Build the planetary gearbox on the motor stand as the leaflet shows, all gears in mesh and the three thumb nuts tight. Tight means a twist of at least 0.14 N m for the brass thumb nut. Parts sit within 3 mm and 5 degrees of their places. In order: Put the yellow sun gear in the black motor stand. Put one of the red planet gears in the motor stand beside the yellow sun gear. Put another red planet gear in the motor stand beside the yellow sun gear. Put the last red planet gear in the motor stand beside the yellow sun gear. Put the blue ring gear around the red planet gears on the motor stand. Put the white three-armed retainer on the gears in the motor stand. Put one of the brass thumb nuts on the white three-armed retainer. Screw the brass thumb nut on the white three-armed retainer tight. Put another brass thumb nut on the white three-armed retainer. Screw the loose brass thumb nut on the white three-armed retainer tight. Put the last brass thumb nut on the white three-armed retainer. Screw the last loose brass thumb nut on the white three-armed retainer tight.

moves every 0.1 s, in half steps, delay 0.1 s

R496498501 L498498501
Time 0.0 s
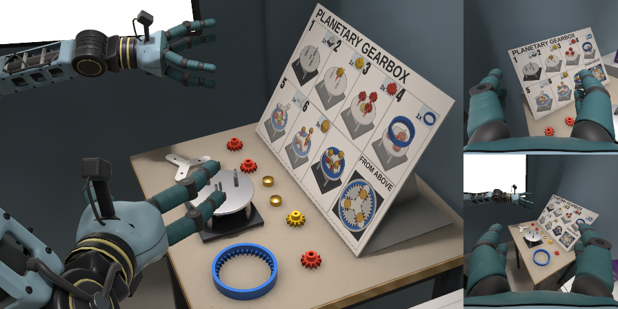C537 R474606379521519596597486482112t519434631i519566631m481566631r481434631e415536340 L482633509600506502501521402112t519566631i519434631m481434631r481566631e351640515

B500496501
B502487504
B503475509
L501500496 B505463512
B506454515
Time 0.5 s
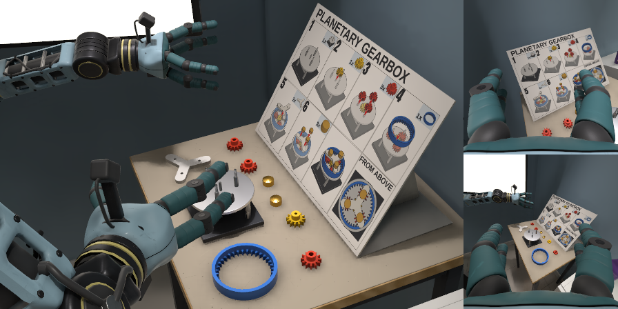C537 R477606376519519596598486483112t519434631i519566631m481566631r481434631e419536336 L483633506600506504503520402112t519566631i519434631m481434631r481566631e353640511

B507447517
B507445519
B508446518
B507450516
B506457514
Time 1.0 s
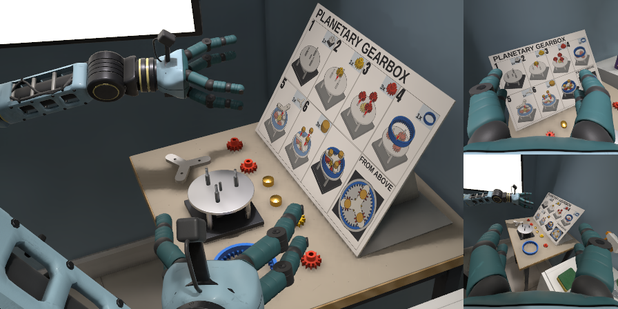C537 R496607358513519597598486489112t519434631i519566631m481566631r481434631e439536316 L494633488599506510509521403112t519566631i519434631m481434631r481566631e362640487

B504468511
B502480507
hold
hold
hold
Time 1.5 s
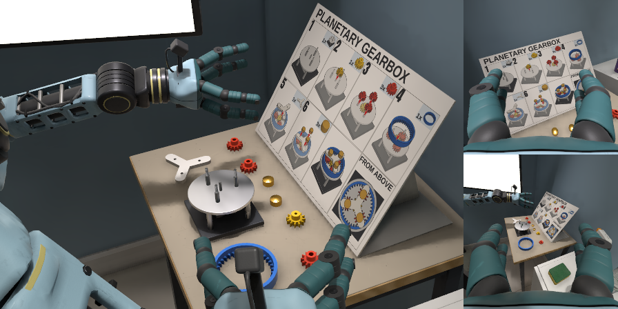C537 R504607351510519598599486492112t519434631i519566631m481566631r481434631e450535306 L498633481599506513512521403112t519566631i519434631m481434631r481566631e367640474

hold
hold
hold
hold
hold
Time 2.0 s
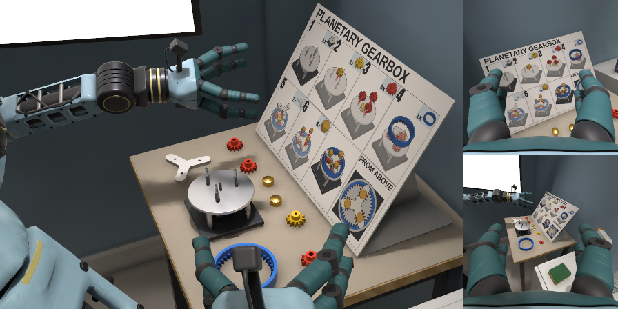C537 R504607351510519598599486492112t519434631i519566631m481566631r481434631e450536306 L498633481599507513511521403112t519566631i519434631m481434631r481566631e368640474

hold
R499502504
R511518516499502498500
R527540536498506494500
R544568566495510491500
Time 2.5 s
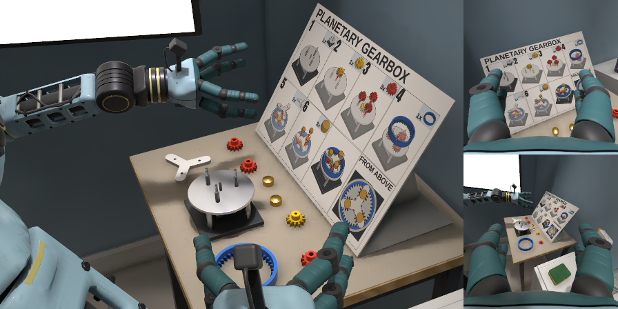C537 R505608353511519598599486492112t519434631i519566631m481566631r481434631e451537306 L498633482599506513511521403112t519566631i519434631m481434631r481566631e368640474

R559592596495516489500
R567614626491522490500e560600483
R566626650487526491500e566622490
R559632668484530496500e559642494
R542630677480532502500e549660503
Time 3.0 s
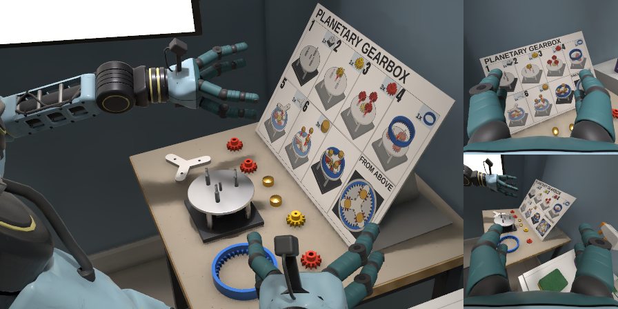C537 R518628374523522595596479482112t519434631i519566631m481566631r481434631e460553302 L498633482599507513511521403112t519566631i519434631m481434631r481566631e368640474

R522620679476530509500e538670516
R498606673474526518500e522672527
R477588660472520525500
R459572641471514531500
R449552619474506532500e481642549
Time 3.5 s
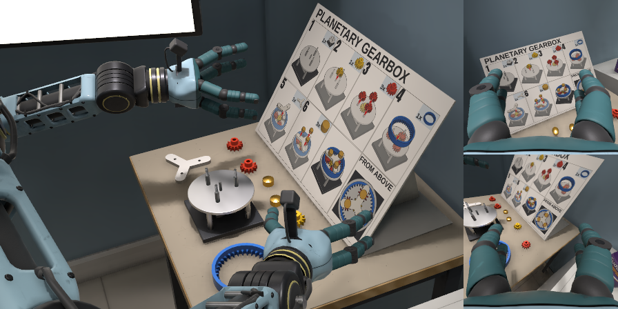C537 R521651408536538585593483468112t519434631i519566631m481566631r481434631e468586305 L498633482599507513512521403112t519566631i519434631m481434631r481566631e368640474

R442536596478500531500e473624549
R442524573484496530500e470602546
R450514552488494522500e474576539
R466506533492496515500e482548526
Re490526515
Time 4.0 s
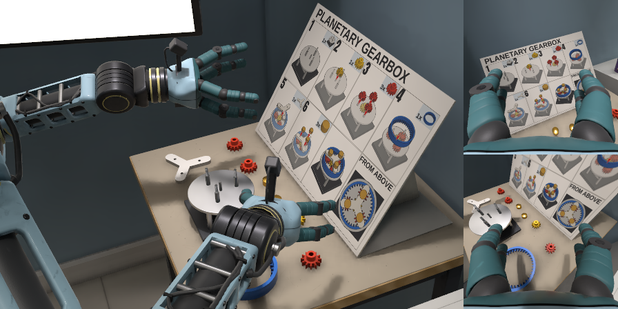C537 R511659425527555579595498470112t519434631i519566631m481566631r481434631e463610314 L498633482599506513511521403112t519566631i519434631m481434631r481566631e368640474

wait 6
R496498501
hold
hold
R496498501
hold
hold
R504492515497498503500t500506500i500494500m500494500r500506500 L487506514496500507500t500494500i500506500m500506500r500494500
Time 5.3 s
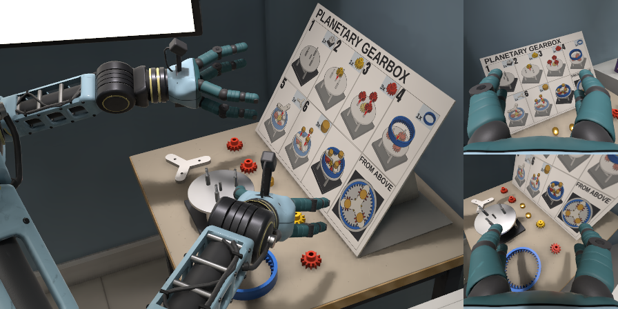C537 R509659426525556579595499470112t519434631i519566631m481566631r481434631e462613316 L498633482599506513511521403112t519566631i519434631m481434631r481566631e368640474

R514486534495498504500t500512500i500488500m500488500r500512500 L474518534492500515500t500488500i500512500m500512500r500488500
R529486566489496505500t500512500r500512500 L456538565484498530500t500488500i500512500m500512500r500488500
R538496595485492506500t500511500i500489500m500489500r500511500 L440556590479496541500t500489500i500511500m500511500r500489500
R536522612485488504500t500511500i500489500m500489500r500511500 L430568605473494551500t500489500i500511500m500511500r500489500
R528548613486486502500t500511500i500489500m500489500r500511500 L425572609473494558500t500489500i500511500m500511500r500489500e460436628
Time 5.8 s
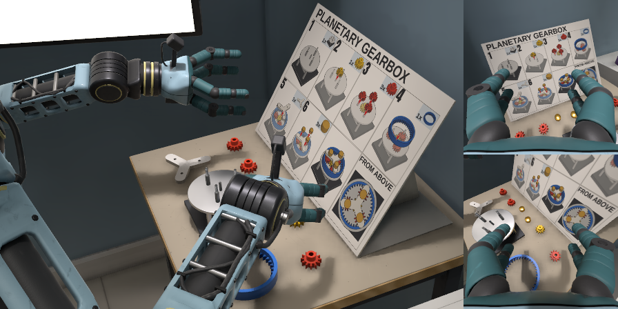C537 R513657434522560577596501472091t519447631i519554631m481554631r481446631e466618325 L493638490597520513510515402091t519553631i519446631m481446631r481554631e363637484

R518570599492486500500t500511500i500489500m500489500r500511500 L425568602472494556500t500489500i500511500m500511500r500489500
R508576579496488499500t500511500i500489500m500489500r500511500 L431560593476494553500t500489500i500511500m500511500r500489500
R503566555499492498500t500511500i500489500m500489500r500511500 L446544572480494541500t500489500i500511500m500511500r500489500
R501548533501496498500t500512500i500489500m500489500r500511500 L462528550488496530500t500488500i500511500m500511500r500489500
R501528516t500512500i500489500m500489500r500511500 L479514527t500488500i500512500m500512500r500488500
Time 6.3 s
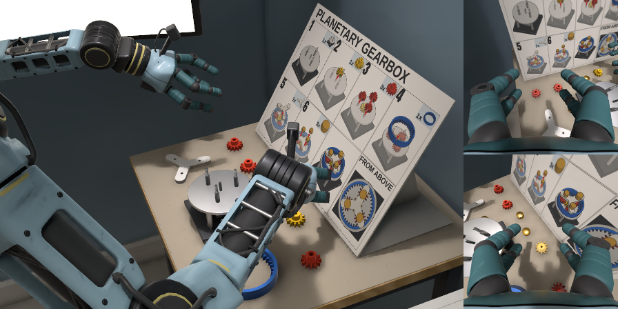C537 R517669454514565575598501481058t519464631i519539632m481539632r481461632e472625346 L479652509583554510511501401059t519536631i519461631m481461631r481539631e357625505

Rt500505500i500488500m500488500r500512500 L489506512498498509500t500495500i500512500m500512500r500488500
Rt500506499i500494499m500494499r500506499 Lt500494500i500506500m500506500r500494500
Ri500494499m500494499r500506499 Li500506500m500506500r500494500
Rt500504499i500496499m500496499r500504499 Lt500494498i500507498m500507498r500493498
Rt500507498i500489497m500489497r500511497 Lt500499499i500502499m500502499r500498499
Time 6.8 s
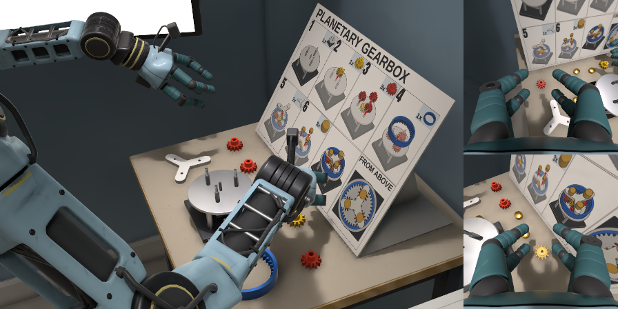C537 R517673456514564575598500482034t519476631i519526631m481526631r481474631e472626349 L476654513579561509512499401034t519524631i519474632m481474632r481526632e356623508

Rt500501500i500497500m500497500r500503500 Li500501500m500501500r500499500
Rt500505499i500492498m500492498r500508498 Lt500501501
Rt500497501i500504501m500504501r500496501
Rt500497501r500496501
hold
hold
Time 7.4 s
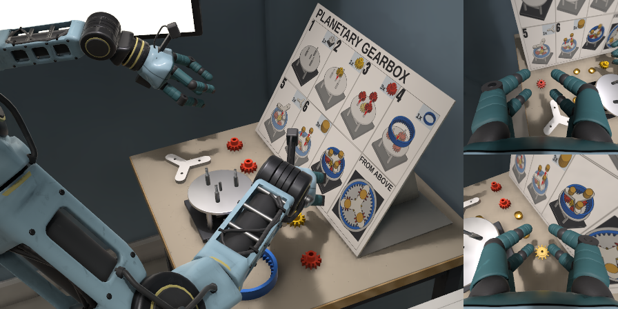C537 R517673456514564575598500481026t519479630i519521630m481521630r481480630e471626349 L476654513579561509512499401030t519523631i519477631m481477631r481523631e356623508

R499500496
L497498497
hold
R499498498
hold
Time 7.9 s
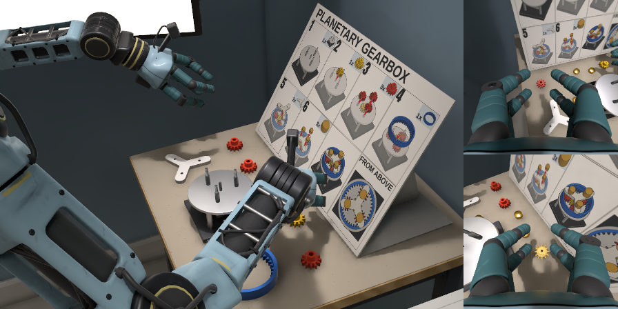C537 R517673455514564575598500481030t519477631i519523631m481523631r481477631e471626349 L476654513579561509512499401030t519523631i519477631m481477631r481523631e356623508

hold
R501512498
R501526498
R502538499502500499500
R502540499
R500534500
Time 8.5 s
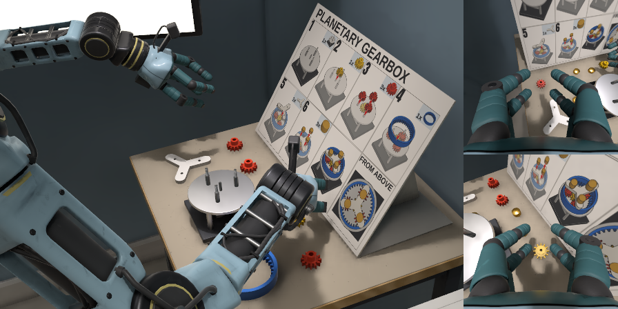C537 R518677455514564575598500482030t519477631i519523631m481523631r481477631e471626350 L476654513579561509512499401030t519523631i519477631m481477631r481523631e356623508

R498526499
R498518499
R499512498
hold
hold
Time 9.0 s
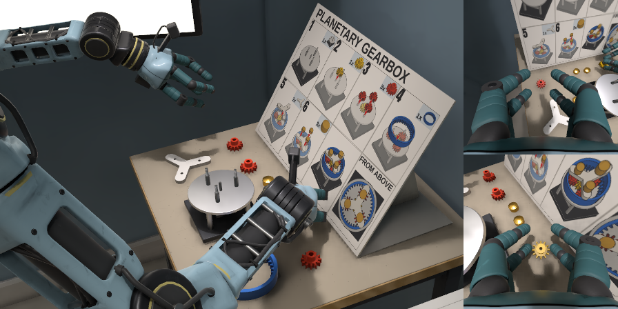C537 R518682456514564576598500481030t519477631i519523631m481523631r481477631e470627352 L476654513579561509512499401030t519523631i519477631m481477631r481523631e356623508

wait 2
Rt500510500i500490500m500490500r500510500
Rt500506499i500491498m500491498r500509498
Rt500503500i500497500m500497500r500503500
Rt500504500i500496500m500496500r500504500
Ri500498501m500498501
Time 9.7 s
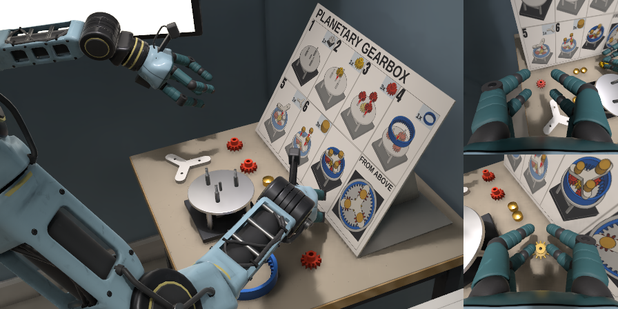C537 R518682456514564576598500481017t519483630i519516630m481516630r481484630e470627352 L476654513579561509512499401030t519523631i519477631m481477631r481523631e356623508

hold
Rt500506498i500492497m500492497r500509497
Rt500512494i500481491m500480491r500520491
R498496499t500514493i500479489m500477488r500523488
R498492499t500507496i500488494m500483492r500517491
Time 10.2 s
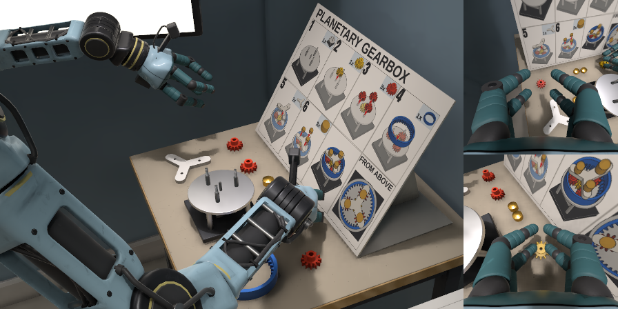C537 R518682456514564576598500481001t519491629i519508628m481513630r481487630e470627352 L476654513579561509512499401030t519523631i519477631m481477631r481523631e356623508

R499482498t500493503i500508504m500501501r500499501
R499470498m500501502
R499460498t500494503i500508504
R499454498m500499501
R498460499
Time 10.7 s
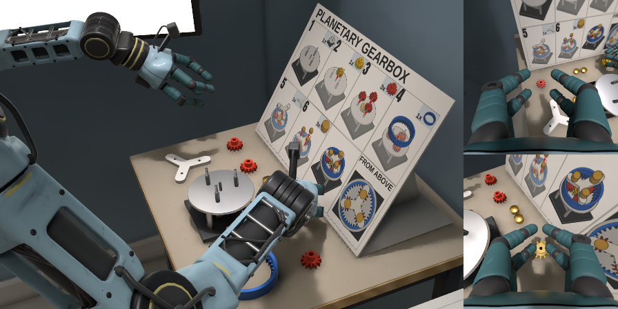C537 R518678456514564576598500481008t519487630i519511630m481515632r481485631e471627351 L476654513579561509512499401030t519523631i519477631m481477631r481523631e356623508

hold
R498486499m500498499r500502500
hold
Rm500497499
Rr500503499
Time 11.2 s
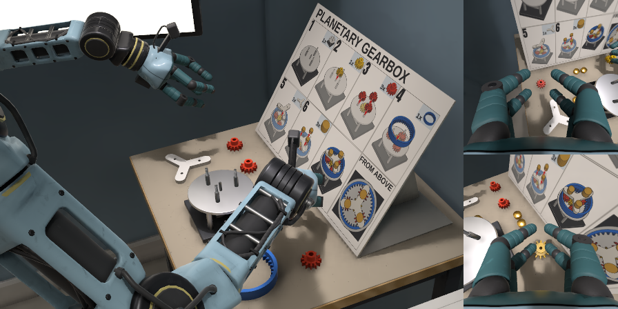C537 R518673456514564576598500481010t519487631i519513631m481514632r481485632e471626349 L476654513579561509512499401030t519523631i519477631m481477631r481523631e356623508

hold
R499498498
R503490495499498498500m500497499r500503499
R505478490499496498500
R508452483499494496500
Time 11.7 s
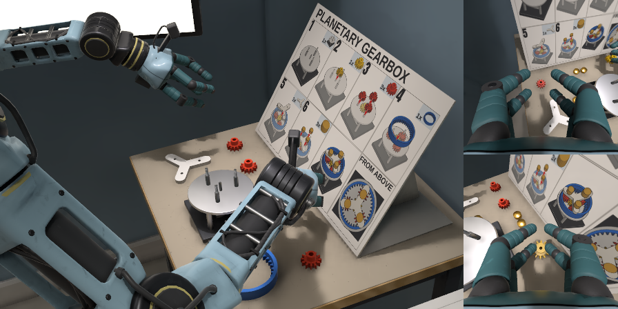C537 R518673455514564576598500482010t519487631i519513631m481514632r481486632e471626349 L476654513579561509512499401030t519523631i519477631m481477631r481523631e356623508

R503428480496492495500m500497498r500504498
R481406485496492493500e522472467
R453400495496492493500
R421408508m500496499
R398426521m500496499
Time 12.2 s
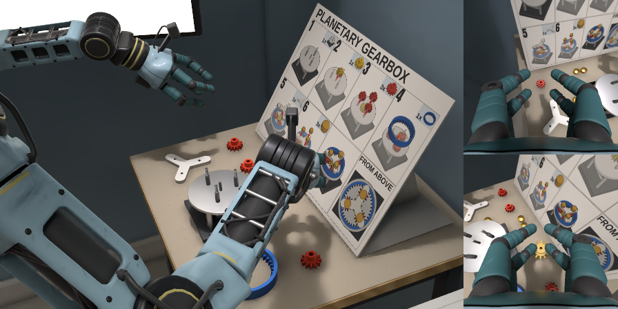C537 R517660453513565575599496486010t519487631i519513631m481514631r481486631e474622344 L476654513579561509512499401030t519523631i519477631m481477631r481523631e356623508

R382454532501498502500
R377480537504500505500r500504499
R386506537504500507500
R401524530504502507500
R426530523504502507500m500495499
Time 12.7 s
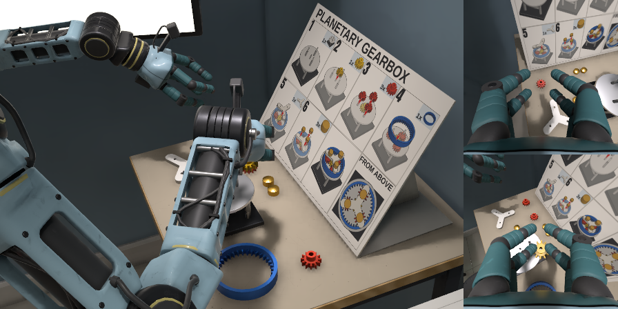C537 R496651459512565575599496487010t519487631i519513631m481514631r481486631e470626344 L476654513579561509512499401030t519523631i519477631m481477631r481523631e356623508

R450526514
R471516508
R486508502
Rr500505499
Rm500495498
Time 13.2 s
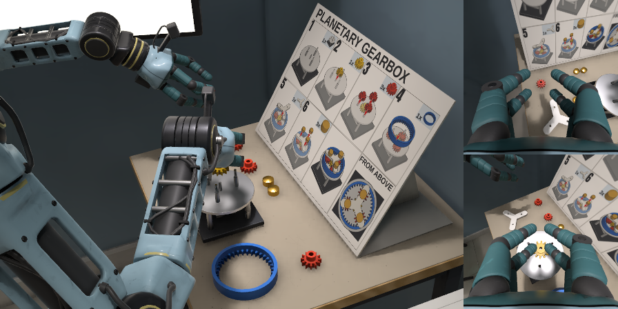C537 R485656462511564576599500486010t519486631i519513631m481514631r481486631e465630346 L476654513579561509512499401030t519523631i519477631m481477631r481523631e356623508

hold
hold
hold
Rr500506498
R498502499
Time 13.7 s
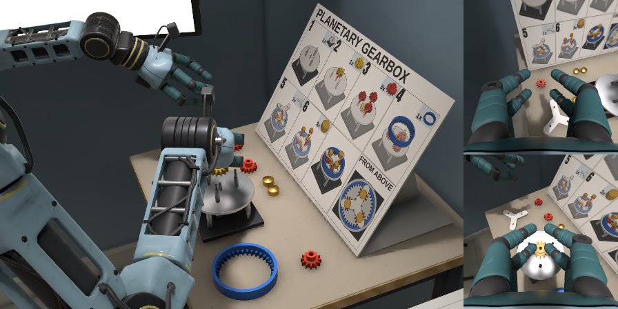C537 R485656462511564576599500486010t519486631i519513631m481513631r481486632e464630346 L476654513579561509512499401030t519523631i519477631m481477631r481523631e356623508

R498508501498500501500
R499518502r500506497
R499528502
R498532501
R498528499
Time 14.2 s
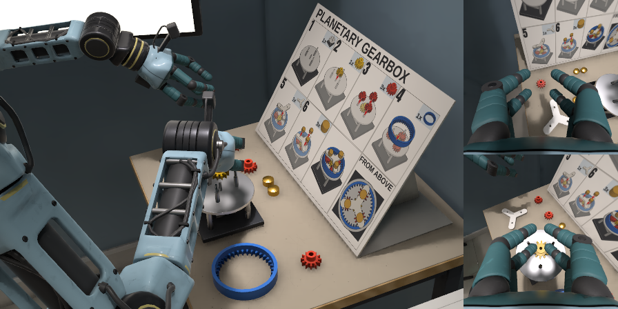C537 R485659463511565575599500486010t519486631i519513631m481514631r481486631e464630347 L476654513579561509512499401030t519523631i519477631m481477631r481523631e356623508

R498522499r500506498
R498514499
R498508499m500495498
R499504498
hold
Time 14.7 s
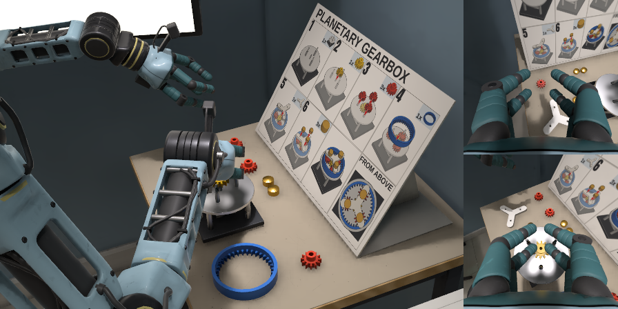C537 R485663463511565576599500486010t519486631i519513631m481514631r481487631e463631347 L476654513579561509512499401030t519523631i519477631m481477631r481523631e356623508

hold
hold
hold
R499500496m500494498
R499502496501500502500
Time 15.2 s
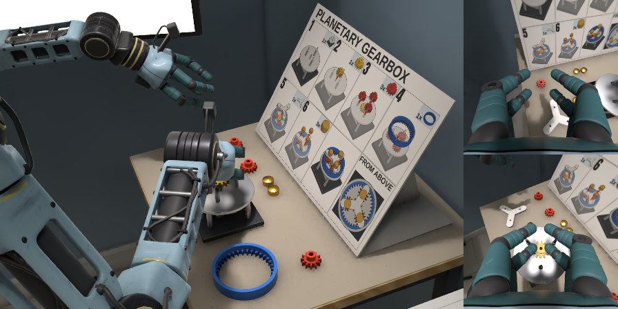C537 R485663463511565576599500486010t519486631i519513631m481514631r481487631e463631347 L476654513579561509512499401030t519523631i519477631m481477631r481523631e356623508

R499504496
R499504498
R499506498
R498508499
R498512499
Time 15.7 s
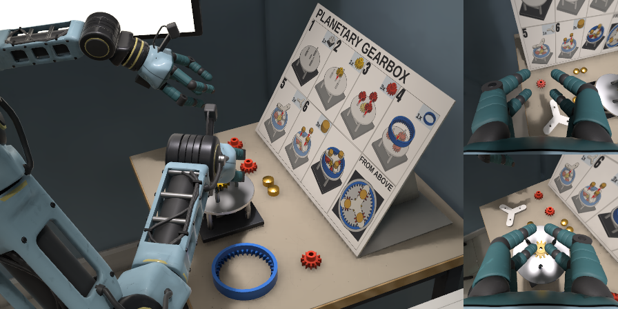C537 R485664462510565576599501486010t519486631i519513631m481514631r481487631e463631347 L476654513579561509512499401030t519523631i519477631m481477631r481523631e356623508

R498514499
R499514498
R499514498r500506499
R499510498
R499508498
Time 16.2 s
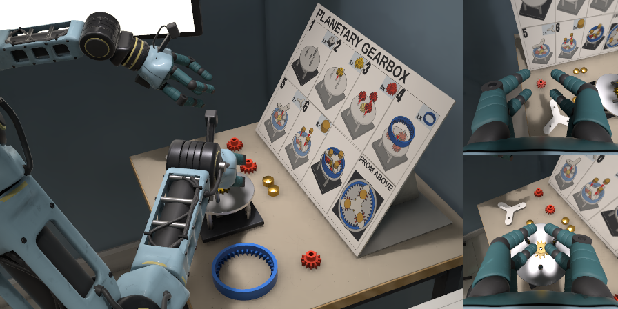C537 R485667462510565576599501486010t519486631i519513631m481514631r481486631e462631347 L476654513579561509512499401030t519523631i519477631m481477631r481523631e356623508

Rm500493498
Rr500506498
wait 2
Rt500490500i500510500m500504498r500495498
Rm500506498r500494498
Rt500492500m500508498r500492498
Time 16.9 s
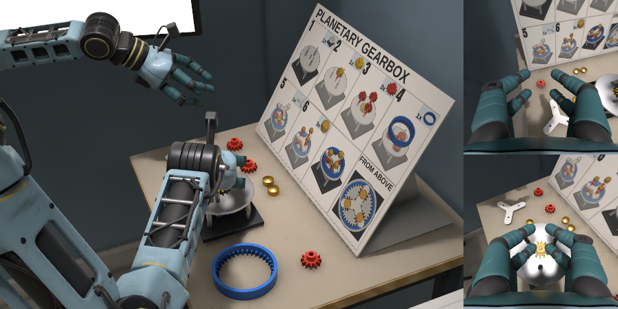C537 R485668462510565576599501486018t519482631i519517631m481515630r481485631e462631347 L476654513579561509512499401030t519523631i519477631m481477631r481523631e356623508

Rm500508500r500493499
Rr500494500
Rm500503501r500497501
R498490499m500501501
R498476499r500500501
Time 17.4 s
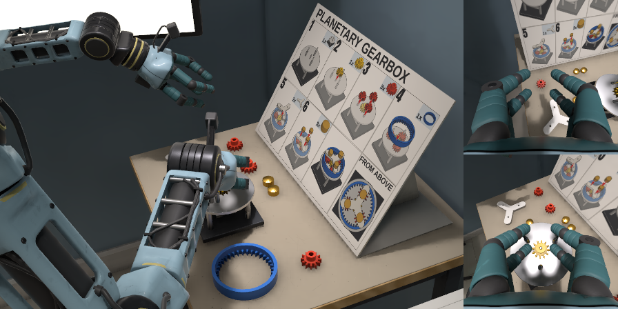C537 R485668462510565576599501486030t519477631i519523631m481523630r481477630e462631347 L476654513579561509512499401030t519523631i519477631m481477631r481523631e356623508

R507448494500502500500m500500501e515490496
R518418484499508498500e522486490
R544406465499518498500
R574412439501530498500
R601446417503540497500 L499498498
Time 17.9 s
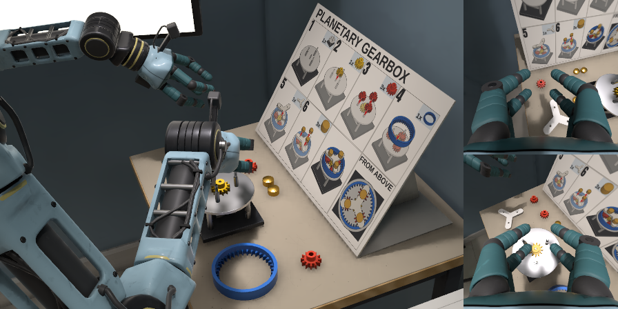C537 R489655459515565575598500481030t519477631i519523631m481523631r481477631e464630345 L476654513579561509512499401030t519523631i519477631m481477631r481523631e356623508

R616490402503546497500
R618536398505548496500
R613574399505548496500e465496450
R598594407503542497500
R581602419503536497500
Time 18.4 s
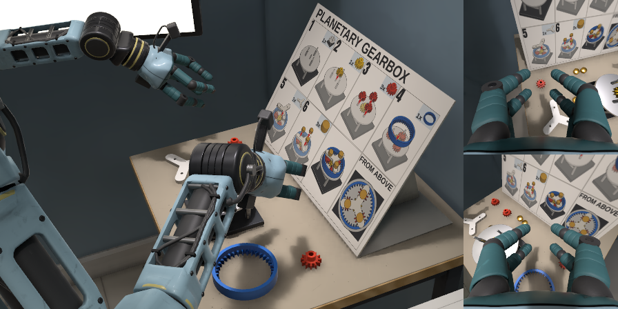C537 R512657441537562569588500452030t519477631i519523631m481523631r481477631e462627334 L476654513579561509512499401030t519523631i519477631m481477631r481523631e356623508

R562592434501528498500
R542574451501520498500
R525548470499514498500
hold
R504510493
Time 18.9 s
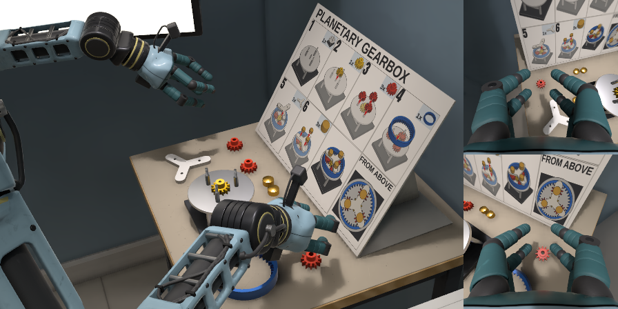C537 R522672430548561563579500439030t519477631i519523631m481523631r481477631e456628331 L476654513579561509512499401030t519523631i519477631m481477631r481523631e356623508

hold
hold
hold
R498514499
R498528499
R498540499
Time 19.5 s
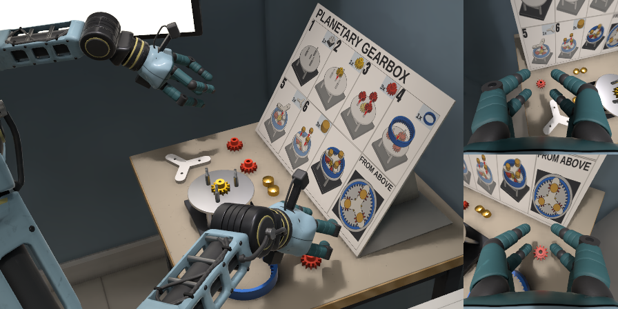C537 R523674430549561562578500438030t519477631i519523631m481523631r481477631e455629332 L476654513579561509512499401030t519523631i519477631m481477631r481523631e356623508

R498540499
R499534496
R499526496
R499520498
R498512501
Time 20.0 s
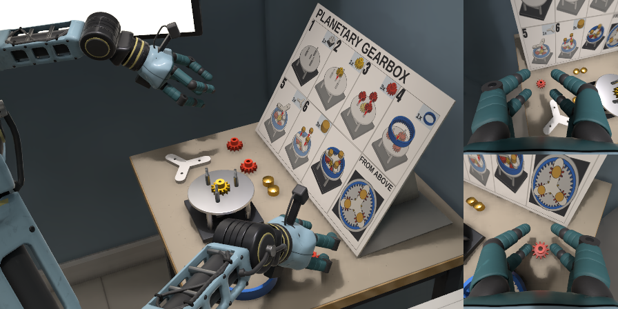C537 R523681429549561562578500438030t519477631i519523631m481523631r481477631e454630334 L476654513579561509512499401030t519523631i519477631m481477631r481523631e356623508

hold
hold
R499500498
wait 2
Rt500505500i500490500m500490500r500510500
hold
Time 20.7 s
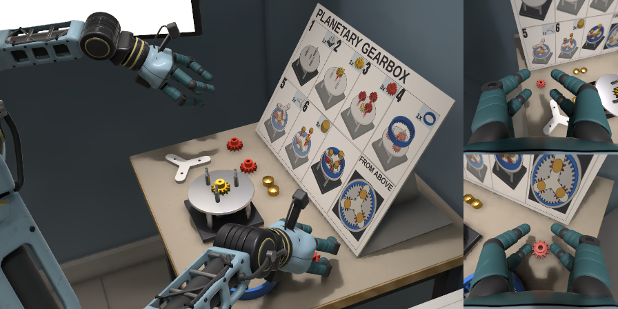C537 R523683430549561562578500438030t519477631i519523631m481523631r481477631e454631334 L476654513579561509512499401030t519523631i519477631m481477631r481523631e356623508

Rt500505500i500495500m500498500r500501500
Rt500505500i500496500m500503500r500496500
Rt500505500r500495500
Rt500502499i500496499m500493498r500506499
Rt500508496i500486494m500481494r500519494
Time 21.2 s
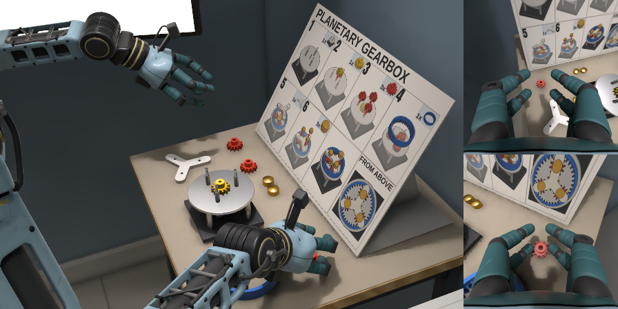C537 R523683430549561562578500438014t519484631i519514631m481520631r481480631e454631334 L476654513579561509512499401030t519523631i519477631m481477631r481523631e356623508

Rt500508496i500485493m500479493r500521493
Rt500508497i500486494m500483494r500517494
Ri500491496m500483493r500517493
Rt500505498i500492496m500482492r500518492
Rt500506498i500491496m500481492r500519492
R498498499t500505498i500492496m500482492r500518492
R498494499t500504498i500494497m500484493r500516493
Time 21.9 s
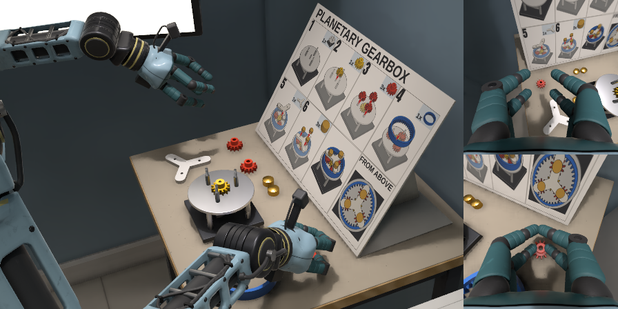C537 R523683430549561562578500438000t519491628i519503627m481513630r481487630e454631334 L476654513579561509512499401030t519523631i519477631m481477631r481523631e356623508

R498484499t500503499i500495498m500485494r500514494
R499470498t500502499i500496498m500487495r500513495
R499460498i500497498r500512495
R498454501t500501500i500498499m500488496r500512496e513488486
R498460501r500511496
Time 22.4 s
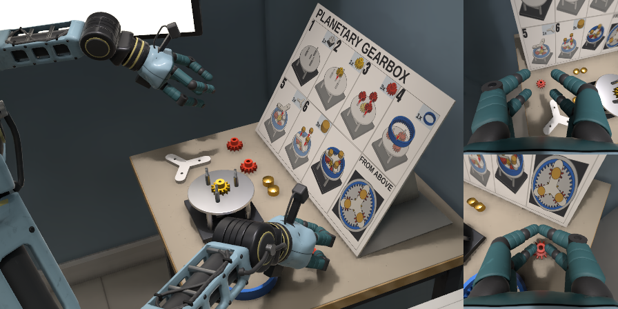C537 R523679429549561562578500438000t519491628i519503627m481513630r481487630e454630333 L476654513579561509512499401030t519523631i519477631m481477631r481523631e356623508

hold
Ri500498499m500489495
Rt500496502i500510504m500500501r500500501
hold
Rt500497502r500501501
